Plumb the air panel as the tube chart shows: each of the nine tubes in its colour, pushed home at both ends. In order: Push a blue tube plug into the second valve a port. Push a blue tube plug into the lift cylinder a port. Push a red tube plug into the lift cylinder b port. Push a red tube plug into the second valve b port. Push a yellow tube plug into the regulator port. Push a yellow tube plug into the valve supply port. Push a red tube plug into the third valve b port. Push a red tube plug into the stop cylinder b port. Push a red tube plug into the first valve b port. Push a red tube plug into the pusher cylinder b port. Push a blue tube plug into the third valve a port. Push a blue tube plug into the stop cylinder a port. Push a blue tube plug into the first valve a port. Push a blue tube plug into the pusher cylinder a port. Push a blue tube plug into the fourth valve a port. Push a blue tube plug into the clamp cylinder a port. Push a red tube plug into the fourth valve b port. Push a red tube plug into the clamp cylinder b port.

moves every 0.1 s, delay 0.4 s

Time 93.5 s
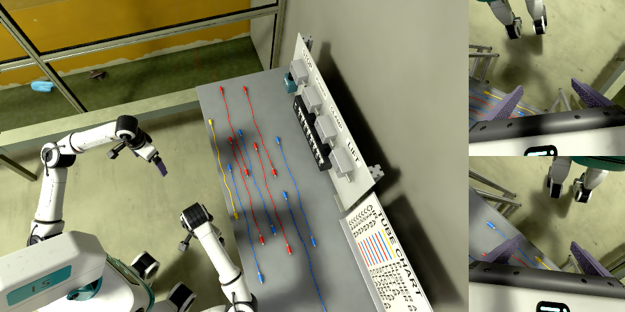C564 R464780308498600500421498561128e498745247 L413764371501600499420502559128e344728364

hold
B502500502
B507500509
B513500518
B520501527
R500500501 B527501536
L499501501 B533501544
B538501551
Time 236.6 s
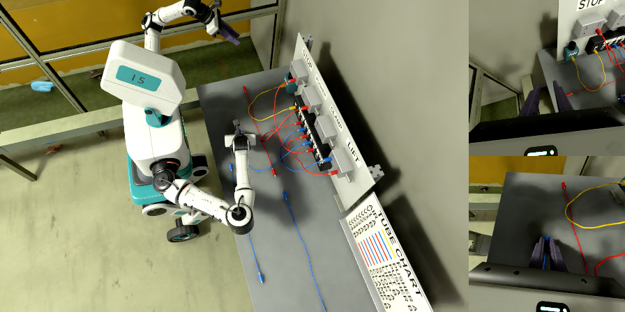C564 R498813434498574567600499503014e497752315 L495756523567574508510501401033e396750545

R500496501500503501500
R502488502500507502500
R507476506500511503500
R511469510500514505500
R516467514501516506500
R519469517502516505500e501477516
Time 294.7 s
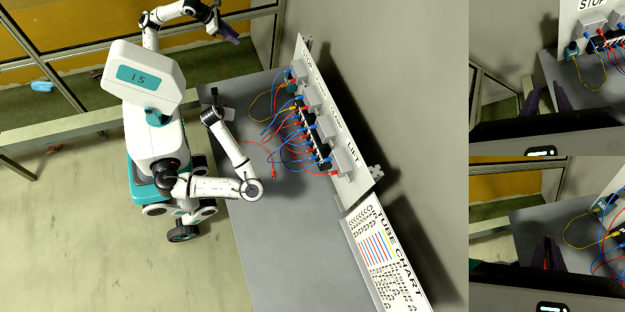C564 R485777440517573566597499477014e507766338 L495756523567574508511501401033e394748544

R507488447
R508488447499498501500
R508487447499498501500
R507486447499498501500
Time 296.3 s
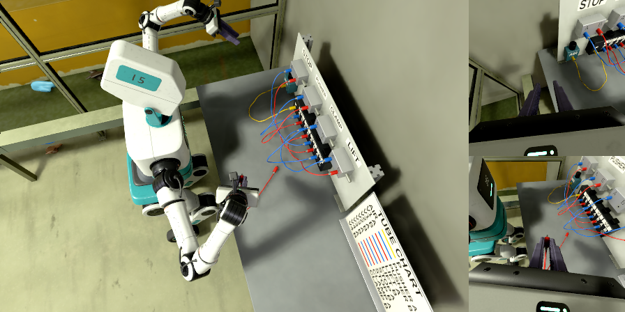C564 R502756346509574567599499487014e457767279 L495756523567574508511501401033e394748544

R517487453499502499500e485453507
R525490474499507499500e494462509
R535495503500514499500e497476507
R538500526500517499500
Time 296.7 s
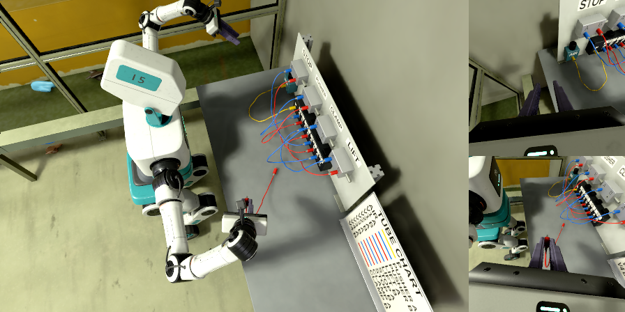C564 R506750323506574567600500490014e445750277 L495756523567574508511501401033e394748544

R535503539500518499500
R533505544501518499500
R532505545501517499500e501492504
R532505546501517498500
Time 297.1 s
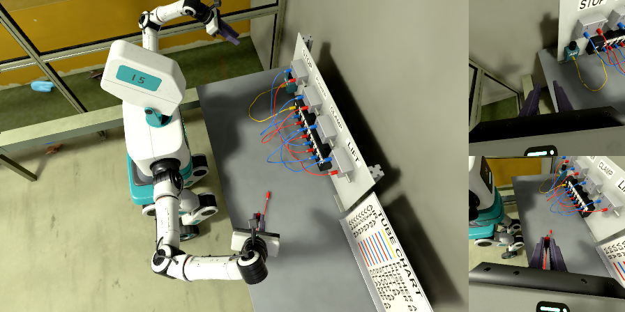C564 R518747318516574565597500477014e444738280 L495756523567574508511501401033e394748544

R532504546502517498500
R531503546502517499500
R530503545501517499500
R530503545501517498500
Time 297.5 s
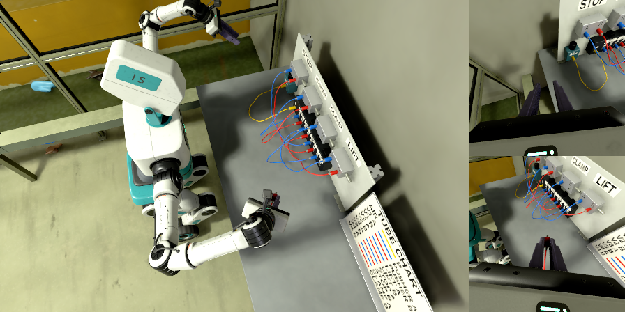C564 R529749334529575559590500456014e444734282 L495756523567574508511501401033e394748544

R531503546502517498500
R532504546502517499500e519466540
R532505545501516499500e526475540
R531508542501516498500e528483538
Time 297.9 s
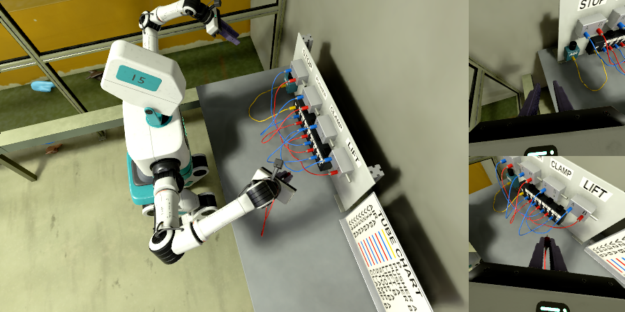C564 R542752354544575549576499435014e447721290 L495756523567574508511501401033e394748544

R529512538501515498500e530490535
R525519528501513499500e529499525
R520527514501510499500e525506513
R515531502502508499500e520511502
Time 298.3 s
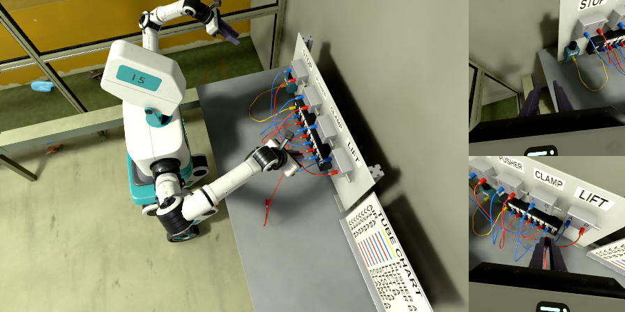C564 R556755376556575535555499416014e458704312 L495756523567574508511501401033e394748544

R510531496501506499500e517513495
R508531494500504499500e516515493
R509532493500504500500e516517493
R508532493501505500500e517519493
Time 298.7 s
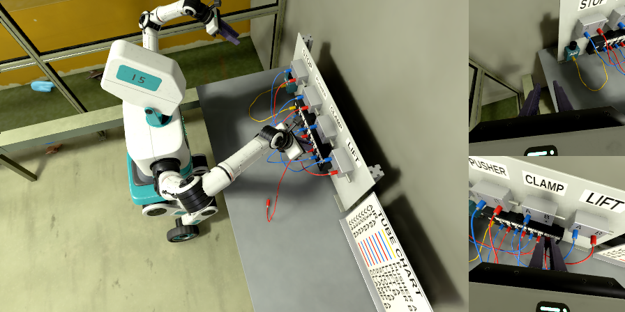C564 R565765386562574525539498408014e469706320 L495756523567574508511501401033e394748544

R507531493500505500500e516520492
R507530493500504500500e516522493
R507529494500504500500e516523492
R506524495500503500500e513520493
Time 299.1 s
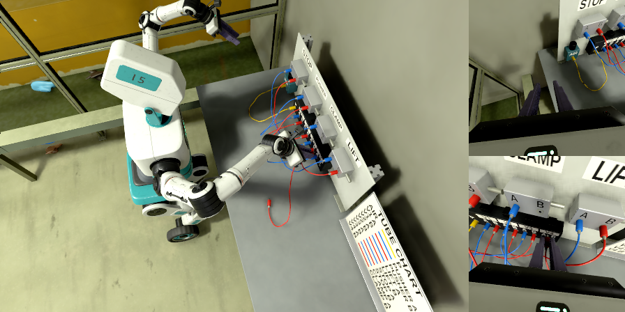C564 R569779384564574521532499405014e477713317 L495756523567574508511501401033e394748544

R504516496500502499500e508514496
R502509498e504508497
hold
hold
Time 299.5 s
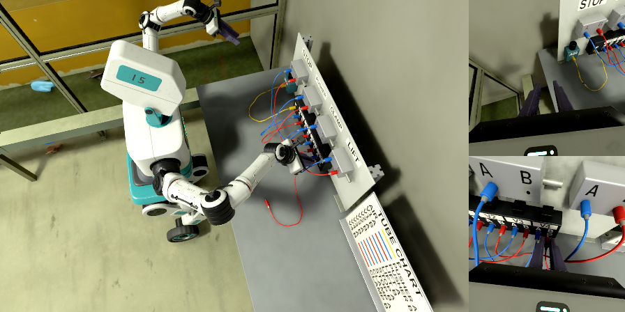C564 R572792381565574516525499403014e484723314 L495756523567574508511501401033e394748544

hold
R504501501500501501500
R509501502
R512501502
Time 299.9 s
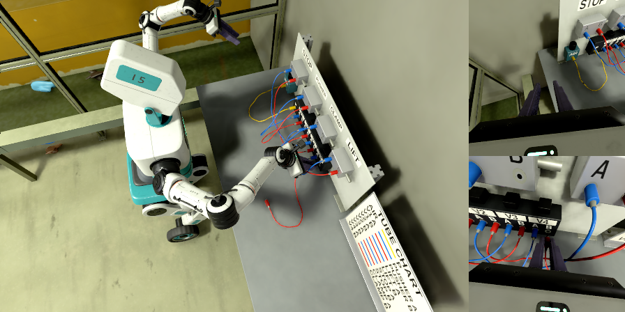C564 R572796380566573516524499403014e485725313 L495756523567574508511501401033e394748544

R512501502
R512500502
R512500502
R511500501
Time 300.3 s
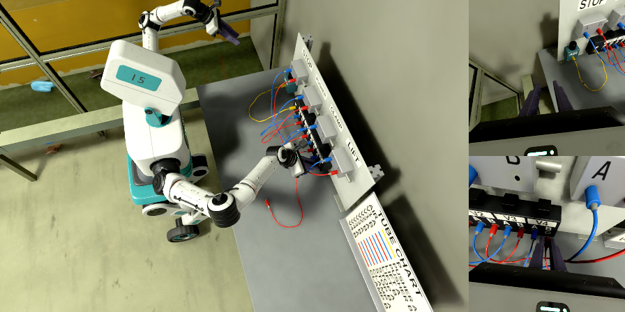C564 R575796381565574515523499403014e486725316 L495756523567574508511501401033e394748544

R506500500
R502500499
R498500498
hold
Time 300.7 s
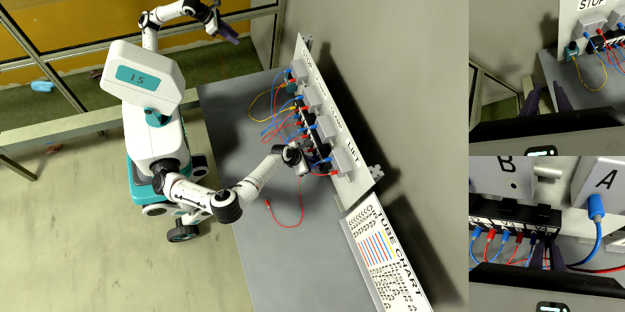C564 R578796382565575515524499403014e488725318 L495756523567574508511501401033e394748544

R498500499
hold
hold
R498500499500500500515
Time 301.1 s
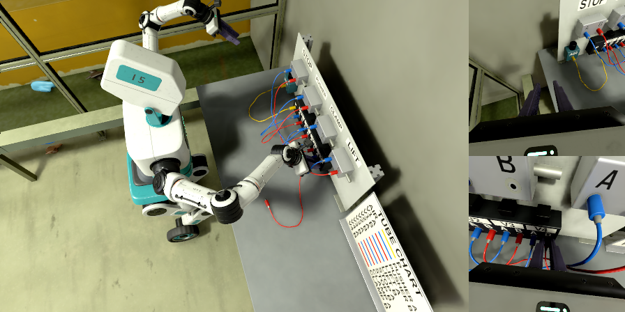C564 R578796382566574515524499403014e487725317 L495756523567574508511501401033e394748544

R498500499500500500512
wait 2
R498499499
hold
R496496499500499501500
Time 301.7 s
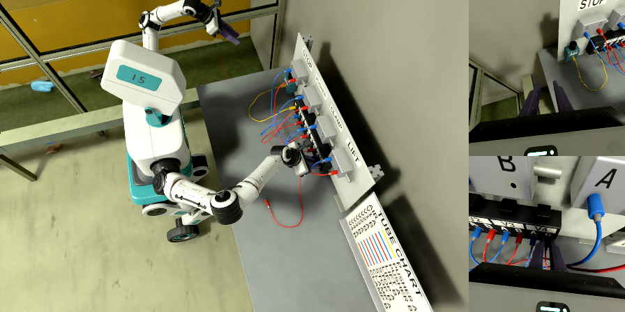C564 R578796382566574516524499403014e487725317 L495756523567574508511501401033e394748544

R491490498500496500500
R482479497500491500500
R472469495500486500500
R466462493500483500500e471509463
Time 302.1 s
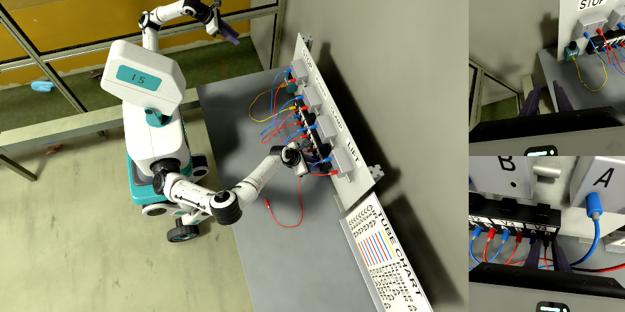C564 R577796381566574516524499403026e486725316 L495756523567574508511501401033e394748544

R464461491500482501500e472514465
R465463489500481501500e475517469
R467465486500481500500e478520473
R470469482500481500505
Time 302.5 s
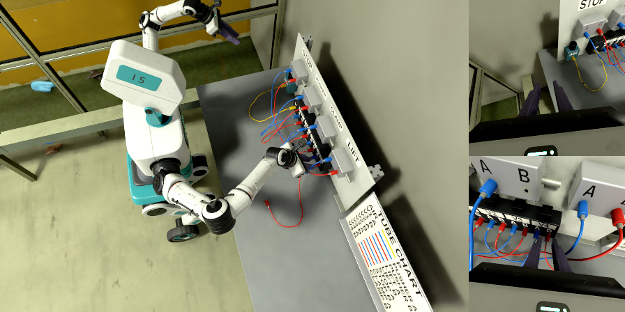C564 R568785379563574526539499408026e477726303 L495756523567574508511501401033e394748544

R473473480500481501500
R476476478500481501503
R479479476500480501500
R480485475500480501500
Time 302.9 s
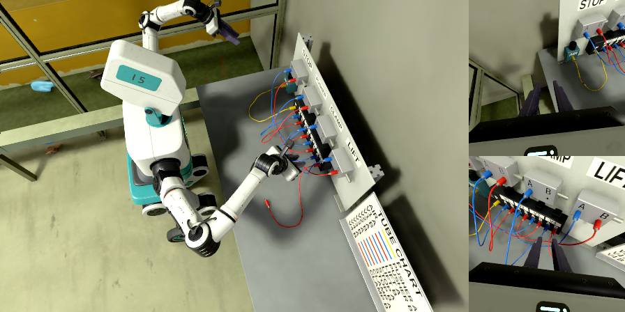C564 R553769373553573542563499423026e466735290 L495756523567574508511501401033e394748544

R481494475499481501500
R483503475499481501500
R485512476500481501503
R488522477500481500503
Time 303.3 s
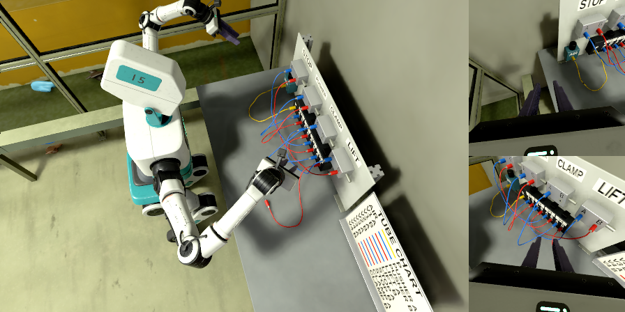C564 R544759364538573556583499445031e462741285 L495756523567574508511501401033e394748544

R489530478500481500500
R490536479499481501504
R491540479499481501500
R492543480500481500500
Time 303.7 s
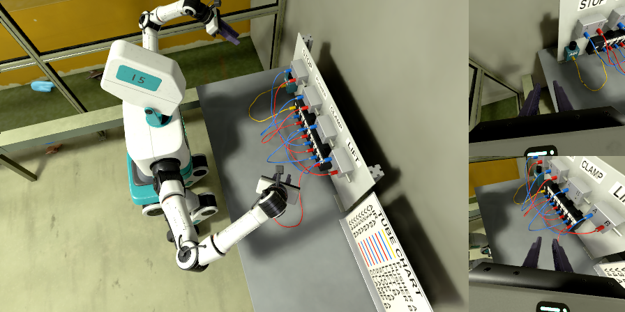C564 R537761353520573565596499471029e461747283 L495756523567574508511501401033e394748544

R492544482500482500500
R493543485499482500500
R495542488499482500500
R497535492500485500504
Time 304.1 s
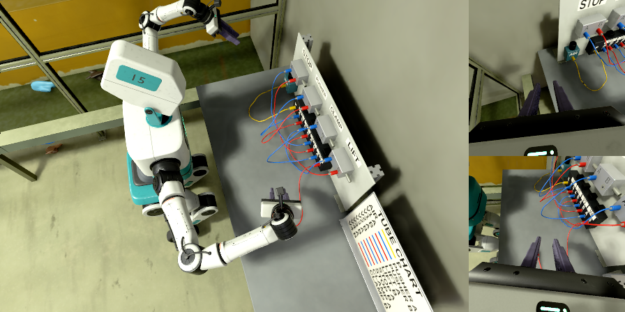C564 R533775345503574568600500496033e462750282 L495756523567574508511501401033e394748544

R498524496500490500500
R499513499499495499497
R499505500
hold
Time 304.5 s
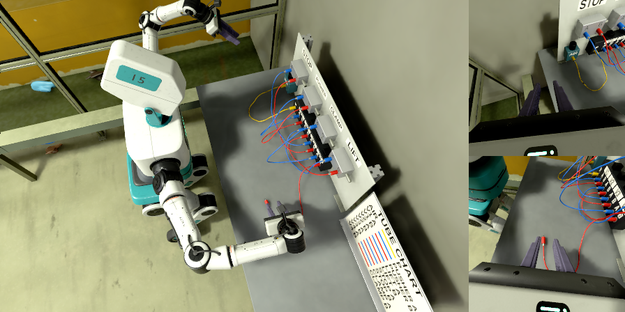C564 R530797339482573565596500527036e468751285 L495756523567574508511501401033e394748544

R500500499500500500500
hold
hold
hold
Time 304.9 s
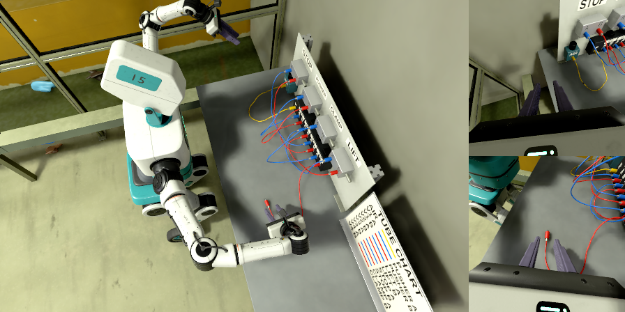C564 R529802338478574564594499534034e469751286 L495756523567574508511501401033e394748544

R499506506
R498512512500501500494e499497500
R496518515
R495519517
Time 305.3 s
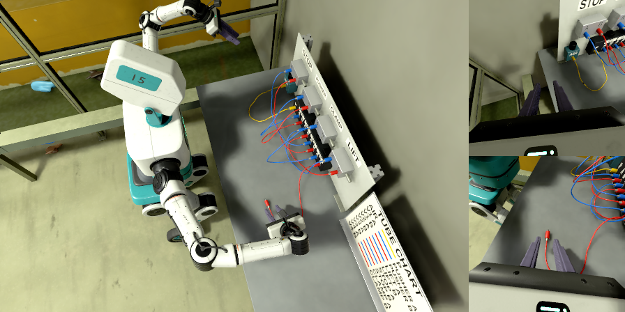C564 R530802338478574564594499534034e469751286 L495756523567574508511501401033e394748544

R496518515
R497514512
R497510509
R498506506
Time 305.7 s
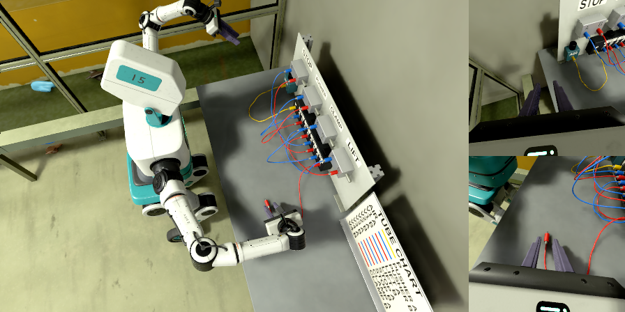C564 R528809344478574564594500533028e469751286 L495756523567574508511501401033e394748544

R499503502500501500500
R499503502500501500473
hold
hold
